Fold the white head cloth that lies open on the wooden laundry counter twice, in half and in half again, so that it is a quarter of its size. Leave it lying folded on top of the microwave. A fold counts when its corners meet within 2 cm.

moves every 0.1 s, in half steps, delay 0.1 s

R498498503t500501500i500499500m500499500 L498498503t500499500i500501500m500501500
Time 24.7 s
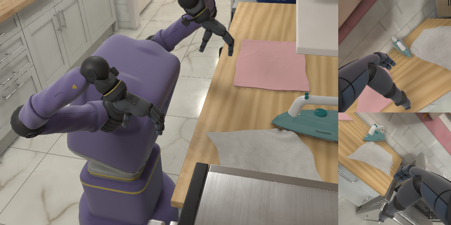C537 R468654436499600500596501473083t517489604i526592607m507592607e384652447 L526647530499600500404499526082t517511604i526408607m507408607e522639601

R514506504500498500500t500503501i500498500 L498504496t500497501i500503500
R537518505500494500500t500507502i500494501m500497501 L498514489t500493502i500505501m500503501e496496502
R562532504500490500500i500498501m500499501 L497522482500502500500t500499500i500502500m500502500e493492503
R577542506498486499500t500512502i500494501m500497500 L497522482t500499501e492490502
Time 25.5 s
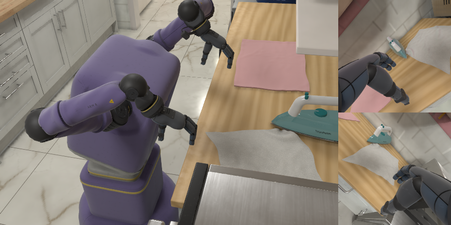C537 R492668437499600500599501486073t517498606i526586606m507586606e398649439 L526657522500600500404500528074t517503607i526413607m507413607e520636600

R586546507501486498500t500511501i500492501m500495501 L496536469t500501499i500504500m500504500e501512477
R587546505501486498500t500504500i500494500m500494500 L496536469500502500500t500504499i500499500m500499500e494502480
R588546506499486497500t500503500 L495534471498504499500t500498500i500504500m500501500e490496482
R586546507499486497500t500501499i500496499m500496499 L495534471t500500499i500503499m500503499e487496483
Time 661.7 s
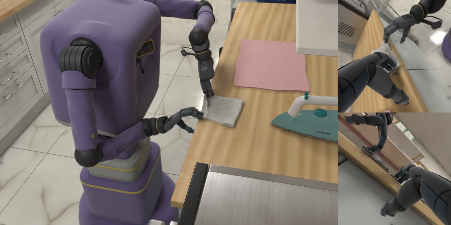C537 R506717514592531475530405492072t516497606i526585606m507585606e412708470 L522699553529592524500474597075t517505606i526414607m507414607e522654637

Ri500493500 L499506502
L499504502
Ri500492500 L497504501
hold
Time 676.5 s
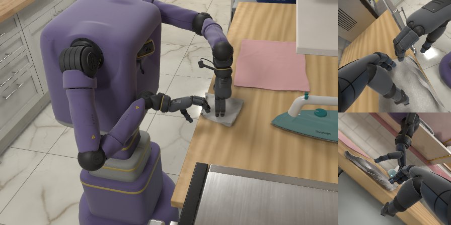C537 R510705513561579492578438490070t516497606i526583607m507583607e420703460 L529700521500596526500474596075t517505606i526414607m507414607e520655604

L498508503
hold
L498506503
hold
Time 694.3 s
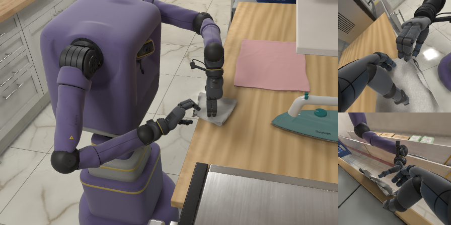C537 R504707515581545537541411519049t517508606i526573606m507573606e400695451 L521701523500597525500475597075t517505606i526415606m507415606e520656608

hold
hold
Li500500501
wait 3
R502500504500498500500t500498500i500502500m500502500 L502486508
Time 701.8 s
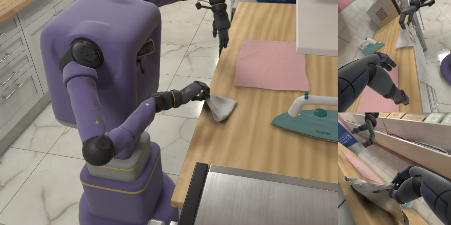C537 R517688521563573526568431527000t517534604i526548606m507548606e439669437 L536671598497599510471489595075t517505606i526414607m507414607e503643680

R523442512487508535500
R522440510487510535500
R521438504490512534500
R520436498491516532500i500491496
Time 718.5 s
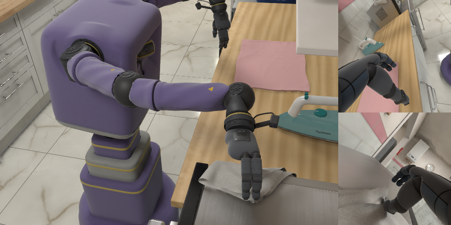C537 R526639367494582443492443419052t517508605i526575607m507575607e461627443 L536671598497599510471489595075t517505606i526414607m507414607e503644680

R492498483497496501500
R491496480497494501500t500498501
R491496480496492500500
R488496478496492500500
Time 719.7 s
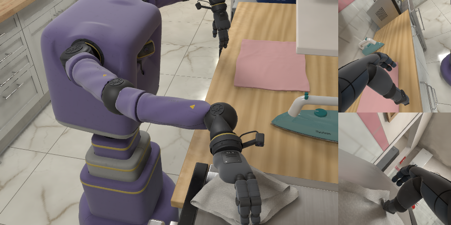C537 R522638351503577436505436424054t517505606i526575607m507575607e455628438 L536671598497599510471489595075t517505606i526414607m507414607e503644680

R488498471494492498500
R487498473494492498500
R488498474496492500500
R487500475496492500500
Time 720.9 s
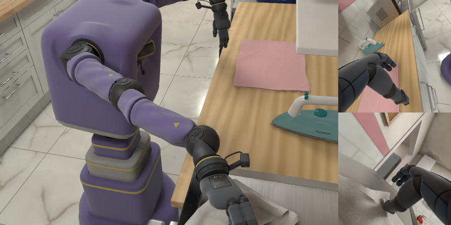C537 R518638337514571431514430430054t518506606i526575607m507575607e458630440 L536671598497599510471489595075t517505606i526414607m507414607e503644680

hold
Rt498495499
R496498502
R493494503
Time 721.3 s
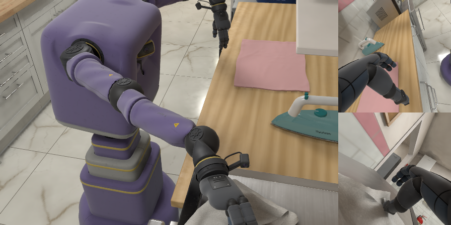C537 R518638337513571431514430430054t517506605i526575607m507575607e458630440 L536671598497599510471489595075t517505606i526414607m507414607e503644680

R495492504
hold
Rt500498500
Rt500499500
Rt500501500
Rt501501500
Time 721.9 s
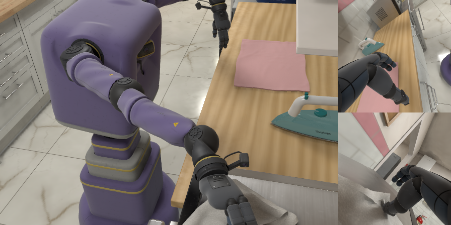C537 R518637337513571431514430430056t516504605i526575607m507575607e459630441 L536671598497599510471489595075t517505606i526414607m507414607e503644680

Rt501501500
Rt501501501
hold
R498496506e511500509
hold
R496496507
hold
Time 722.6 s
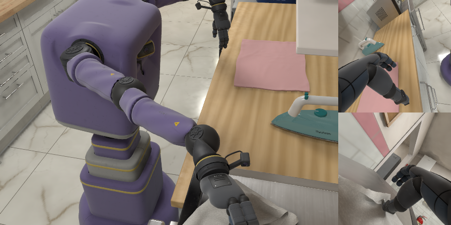C537 R518637337513571431514430430055t517505606i526575607m507575607e460630442 L536671598497599510471489595075t517505606i526414607m507414607e503644680

hold
R495482504491500499500e468496480
R492470505483500496500e444492465
R487472506483500496500e450498471
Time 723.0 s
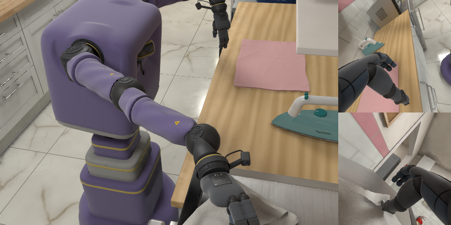C537 R518635337514569429514428432055t517505606i526575607m507575607e458629440 L536671598497599510471489595075t517505606i526414607m507414607e503644680

R488472516e457498478
R486476529497500498500e450492475
R480480542e440490471
R476484553
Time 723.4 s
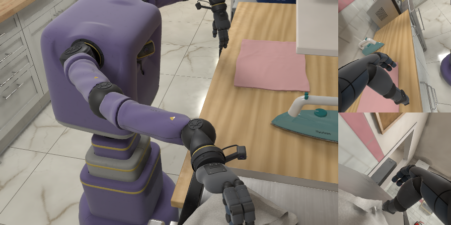C537 R516630340515564424512423438055t517505606i526575607m507575607e445627433 L536671598497599510471489595075t517505606i526414607m507414607e503644680

R477488559
R478490560
R483494549
R490496534
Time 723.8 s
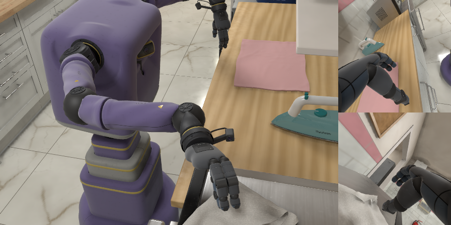C537 R511628352515563424512423438055t517505606i526575607m507575607e431627428 L536671598497599510471489595075t517505606i526414607m507414607e503644680

R495496518
hold
hold
hold
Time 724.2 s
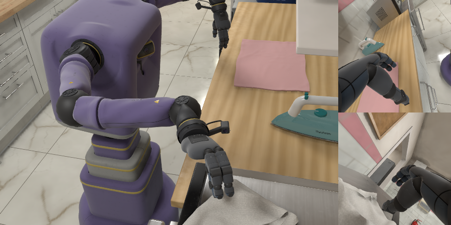C537 R510628356515564424512423437055t517505606i526575607m507575607e428628427 L536671598497599510471489595075t517505606i526414607m507414607e503644680

hold
R499498502
R501498498
hold
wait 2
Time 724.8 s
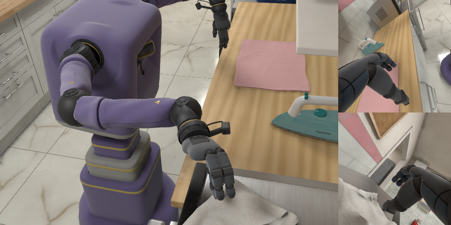C537 R511628356515564424512423437055t517505606i526575607m507575607e428628427 L536671598497599510471489595075t517505606i526414607m507414607e503644680

R496498502501486503500
R494502501504472505500
R491502499505466503500
R493502500505464503500
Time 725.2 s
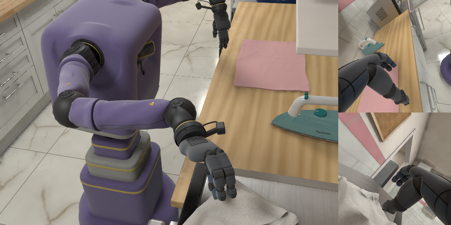C537 R511629356523566428522425438055t517505606i526575607m507575607e422629426 L536671598497599510471489595075t517505606i526414607m507414607e503644680

R493504503506462506500
R493504503507464504500
R493502500505464503500
R493502500505464503500
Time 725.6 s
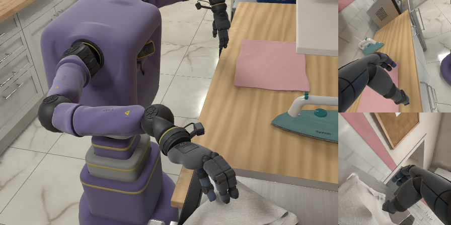C537 R510631356538570439539428442055t517505606i526575607m507575607e416631425 L536671598497599510471489595075t517505606i526414607m507414607e503644680

R494502501505466503500
R494502501504470505500
R494502501504472505500
R494502501505474503500
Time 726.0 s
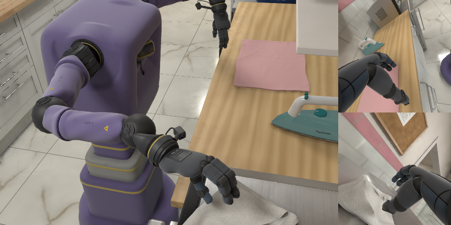C537 R509632356550573454556432453055t517505606i526575607m507575607e412631425 L536671598497599510471489595075t517505606i526414607m507414607e503644680

R496500502503476502500
R498500503503476502500
R498500503503474502500
R498500503502480501500
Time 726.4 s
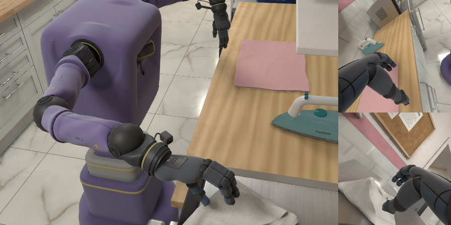C537 R509633356555575465564434460055t517505606i526575607m507575607e414631425 L536671597497599510471489595075t517505606i526414607m507414607e503644680

R498498503500490500500
hold
R497496505
hold
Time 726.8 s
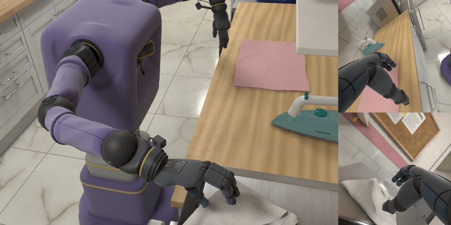C537 R509634356558576470568435466055t517505606i526575607m507575607e416631425 L536671597497599510471489595075t517505606i526414607m507414607e503644680

hold
R499498502
R499504502
R498508503
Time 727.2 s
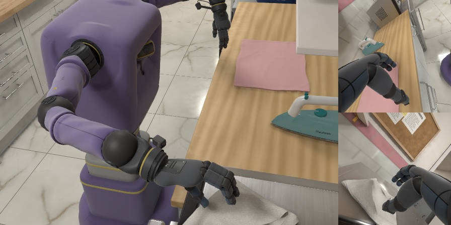C537 R509634356558576470568435466055t517505606i526575607m507575607e416631425 L536671598497599510471489595075t517505606i526414607m507414607e503644680

R498508503
R498506503
R498504503
R498504503
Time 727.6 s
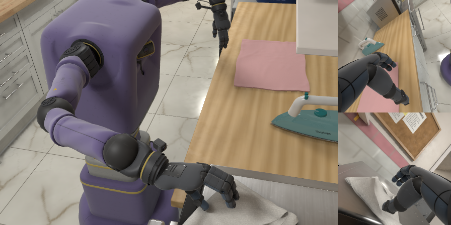C537 R509637356558576470568435466055t517505606i526575607m507575607e415632425 L536671598497599510471489595075t517505606i526414607m507414607e503644680

R498502503
R498502503
R498504503
R498504503
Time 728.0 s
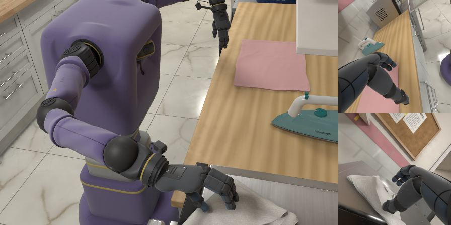C537 R509638356558576470568435466055t517505606i526575607m507575607e415633425 L536671598497599510471489595075t517505606i526414607m507414607e503644680

R498502503
R498502503
R498504503
R499504502
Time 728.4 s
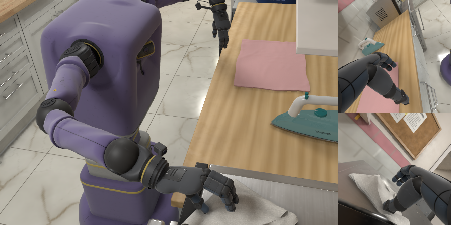C537 R509639356558576470568435466054t517506606i526575607m507575607e414633425 L536671598497599510471489595075t517505606i526414607m507414607e503644680

R499496502
Rt499498499
Rt499498499
Rt499498499
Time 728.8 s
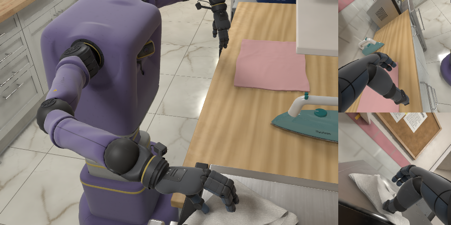C537 R509639356558576470568435466054t517505605i526575607m507575607e415633425 L536671597497599510471489595075t517505606i526414607m507414607e503644680

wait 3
R498500503
R498502503
R498504503
hold
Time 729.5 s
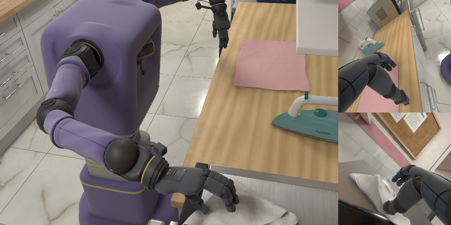C537 R509639356558576470568435466054t516506605i526575607m507575607e415633425 L536671598497599510471489595075t517505606i526414607m507414607e503644680

Rt501497501
R498502506502502501500
R499502513502506501500
R500502519500510500500t501495500
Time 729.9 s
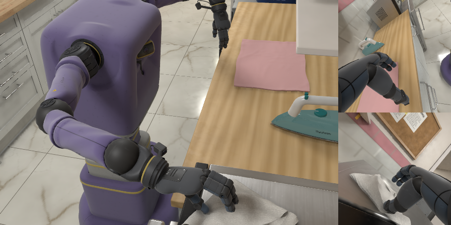C537 R509640357557577470568436464052t516508606i526575607m507575607e413633425 L536671598497599510471489595075t517505606i526414607m507414607e503644680

R504502524500514500500t501494500
R505502529500516500500t501493500
R507502533500518500500t502492500
R509502534500518500500
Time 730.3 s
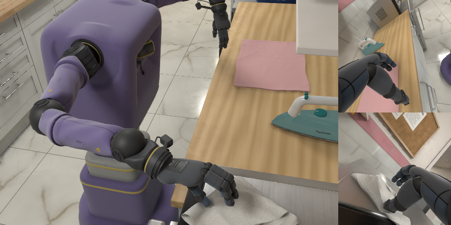C537 R510639362554576464564436458052t516508606i526575607m507575607e409633425 L536671598497599510471489595075t517505606i526414607m507414607e503644680

R513502535500520500500t502492499
R516504534500522500500
R522504533498522499500t502492499
R526502531498522499500t502492499
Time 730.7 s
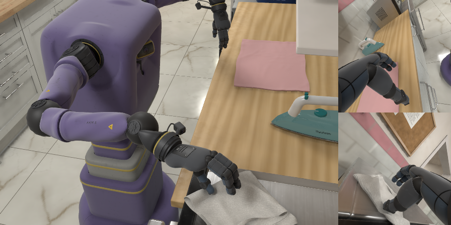C537 R513639368549576458558436450054t516506606i526575607m507575607e409633425 L536671598497599510471489595075t517505606i526414607m507414607e503644680

R529504528501522498500
R532504525501522498500
R524504518500516500500
Rt502493499
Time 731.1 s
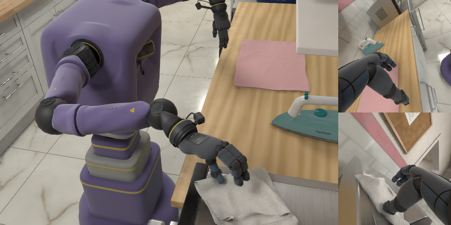C537 R519639374541576449548435441055t517505605i526575607m507575607e417632425 L536671598497599510471489595075t517505606i526414607m507414607e503644680

hold
R497504501
R497498501
R500492500500502500500
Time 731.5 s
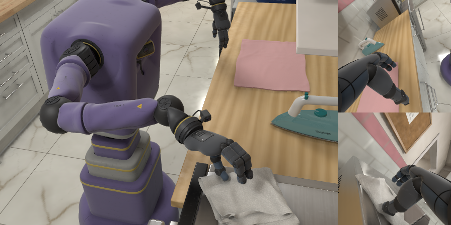C537 R520639375540576449547435440056t518504605i526575607m507575607e417632425 L536671598497599510471489595075t517505606i526414607m507414607e503644680

R500484496500506500500t500495500
R500478488502512501500
R502474478504518500500t499502501
R504480467504526500500t499505501
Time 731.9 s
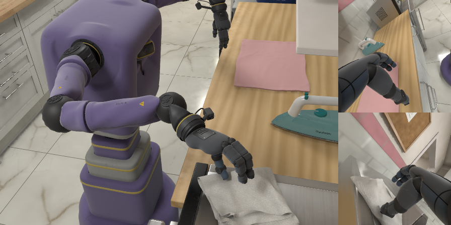C537 R520636372536577447544436437061t518499605i526575607m507575607e422630426 L536671598497599510471489595075t517505606i526414607m507414607e503644680

R506488461505530503500t499506501
R506496461505530503500t499504500
R504500464505526503500
R502504468506522502500
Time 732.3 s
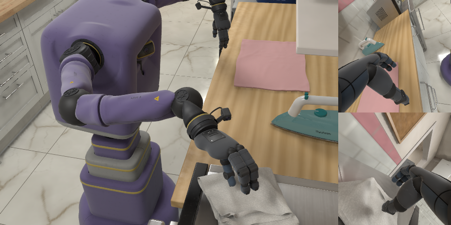C537 R521635363523580444530439426056t517504606i526575607m507575607e434627429 L536671598497599510471489595075t517505606i526414607m507414607e503644680

R502506468504522500500
R502508471503520502500
R503508473503516502500
R502504482502512501500
